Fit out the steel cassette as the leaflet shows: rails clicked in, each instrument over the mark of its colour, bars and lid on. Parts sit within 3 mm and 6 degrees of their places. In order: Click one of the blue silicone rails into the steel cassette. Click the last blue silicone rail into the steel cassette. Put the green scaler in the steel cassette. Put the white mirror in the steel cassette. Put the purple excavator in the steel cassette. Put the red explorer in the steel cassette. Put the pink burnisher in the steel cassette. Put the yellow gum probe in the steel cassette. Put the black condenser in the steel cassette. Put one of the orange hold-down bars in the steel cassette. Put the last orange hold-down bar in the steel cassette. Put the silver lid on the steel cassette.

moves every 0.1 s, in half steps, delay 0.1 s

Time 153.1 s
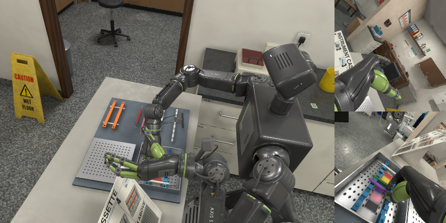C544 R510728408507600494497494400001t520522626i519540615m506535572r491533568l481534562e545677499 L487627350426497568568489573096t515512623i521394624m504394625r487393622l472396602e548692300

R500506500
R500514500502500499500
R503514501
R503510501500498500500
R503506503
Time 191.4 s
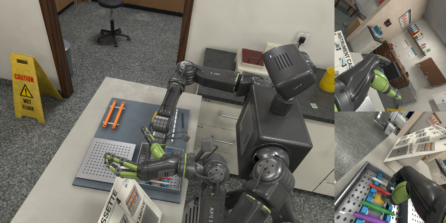C544 R511725391499600497482497402009t519514625i520541616m506535572r491533568l481534562e538663488 L487627350426497568568489573096t515512623i521394624m504394625r487393622l472396602e548692300

R511478561
R512490578
R512498578e529496562
R511506565
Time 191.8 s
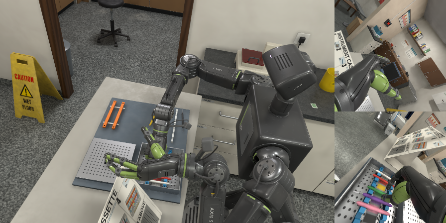C544 R512722406499600497482496402009t519514625i520541616m506535572r491533568l481534562e544662501 L487627350427497568568490573096t515512623i521394624m504394625r487393622l472396602e548692300

R508516549
R508526534
R503532518
R502530506
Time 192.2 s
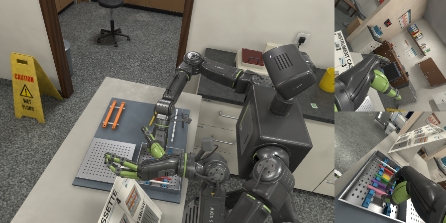C544 R513727413499600496482496402009t519514625i520541616m506535572r491533568l481534562e547665507 L487627350426497568568489573096t515512623i521394624m504394625r487393622l472396602e548692300

R503522501
R503512501
R503506501
R503500501
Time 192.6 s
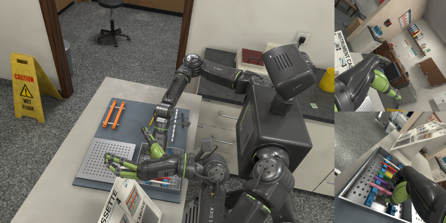C544 R513731413499600497482497402009t519514625i520541616m506535572r491533568l481534562e547667506 L487627350426497568568489573096t515512623i521394624m504394625r487393622l472396602e548692300

hold
hold
R502496504
R502496506
R502498506
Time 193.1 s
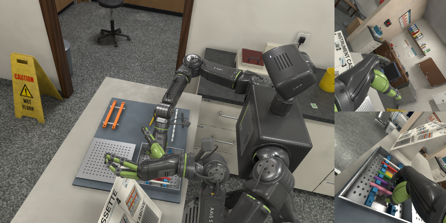C544 R513731414499600497482497402009t519514625i520541616m506535572r491533568l481534562e548667507 L487627350426497568568489573096t515512623i521394624m504394625r487393622l472396602e548692300

hold
hold
hold
Rt499510500
Rt498509500i500501500
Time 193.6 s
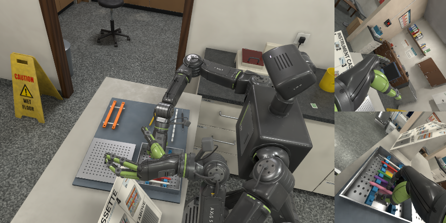C544 R513731414499600497482497402007t518516625i520541616m506535572r491533568l481534562e548667507 L487627350426497568568489573096t515512623i521394624m504394625r487393622l472396602e548692300

Rt499509500
Rt500509499
Rt501510499i500499500
Rt501511498
